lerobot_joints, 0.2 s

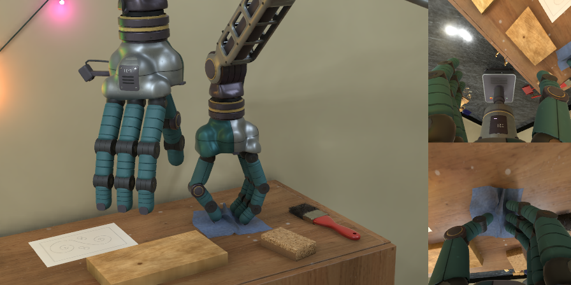R joints -7 64 -50 79 36 46 104, 754 -452 29, 1 0 -100, -83 -55 -1, 33, tips 0 -32 232, 37 29 235, 0 29 234, -37 29 234. L joints -26 47 -12 79 -12 60 114, 757 -8 273, 0 0 -100, 0 -100 0, 202, tips 0 120 232, 37 -117 234, 0 -117 234, -37 -117 234. Torso joints 134. Camera 294 1078 677, 29 -91 -29, -95 -30 -3
{"right_j1.pos": -7.5, "right_j2.pos": 64.0, "right_j3.pos": -50.4, "right_j4.pos": 79.0, "right_j5.pos": 35.7, "right_j6.pos": 46.1, "right_j7.pos": 104.0, "right_grip.pos": 16, "right_thumb_x.pos": 0.0, "right_thumb_y.pos": -32.1, "right_thumb_z.pos": 231.8, "right_index_x.pos": 36.8, "right_index_y.pos": 29.0, "right_index_z.pos": 234.6, "right_middle_x.pos": 0.0, "right_middle_y.pos": 29.3, "right_middle_z.pos": 234.4, "right_ring_x.pos": -36.8, "right_ring_y.pos": 29.1, "right_ring_z.pos": 234.4, "left_j1.pos": -25.8, "left_j2.pos": 47.4, "left_j3.pos": -11.8, "left_j4.pos": 79.4, "left_j5.pos": -12.1, "left_j6.pos": 60.4, "left_j7.pos": 113.9, "left_grip.pos": 100, "left_thumb_x.pos": 0.0, "left_thumb_y.pos": 119.6, "left_thumb_z.pos": 231.8, "left_index_x.pos": 36.8, "left_index_y.pos": -116.9, "left_index_z.pos": 234.5, "left_middle_x.pos": 0.0, "left_middle_y.pos": -116.9, "left_middle_z.pos": 234.5, "left_ring_x.pos": -36.8, "left_ring_y.pos": -116.9, "left_ring_z.pos": 234.5, "t1.pos": 134.5}

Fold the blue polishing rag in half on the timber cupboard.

{"right_j1.pos": -7.4, "right_j2.pos": 64.1, "right_j3.pos": -50.4, "right_j4.pos": 79.0, "right_j5.pos": 35.8, "right_j6.pos": 45.9, "right_j7.pos": 104.0, "right_grip.pos": 17, "right_thumb_x.pos": 0.0, "right_thumb_y.pos": -32.7, "right_thumb_z.pos": 231.6, "right_index_x.pos": 36.9, "right_index_y.pos": 29.8, "right_index_z.pos": 234.3, "right_middle_x.pos": 0.0, "right_middle_y.pos": 29.6, "right_middle_z.pos": 234.4, "right_ring_x.pos": -36.9, "right_ring_y.pos": 29.1, "right_ring_z.pos": 234.2, "left_j1.pos": -25.8, "left_j2.pos": 47.4, "left_j3.pos": -11.8, "left_j4.pos": 79.3, "left_j5.pos": -12.1, "left_j6.pos": 60.4, "left_j7.pos": 113.9, "left_grip.pos": 100, "left_thumb_x.pos": 0.0, "left_thumb_y.pos": 119.6, "left_thumb_z.pos": 231.8, "left_index_x.pos": 36.8, "left_index_y.pos": -116.9, "left_index_z.pos": 234.5, "left_middle_x.pos": 0.0, "left_middle_y.pos": -116.9, "left_middle_z.pos": 234.5, "left_ring_x.pos": -36.8, "left_ring_y.pos": -116.9, "left_ring_z.pos": 234.5, "t1.pos": 134.4}
